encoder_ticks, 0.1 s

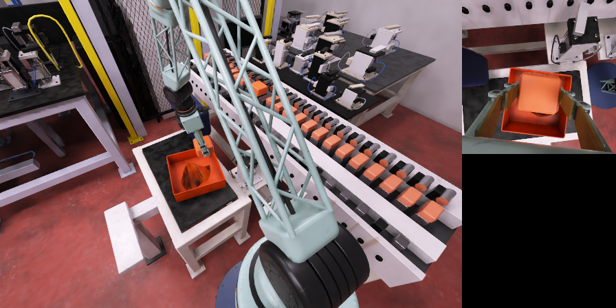R joints 4 45 115 -27 24 -54, 703 -114 849, -5 -18 -98, -97 25 0, 99. Torso joints 155. Base. Camera 44 166 1582, 54 -38 -75, -57 -82 0
2098,2561,3362,1738,2318,1431,99,155,0,0,2048

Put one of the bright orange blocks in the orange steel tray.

2095,2601,3368,1693,2274,1484,90,155,0,0,2048
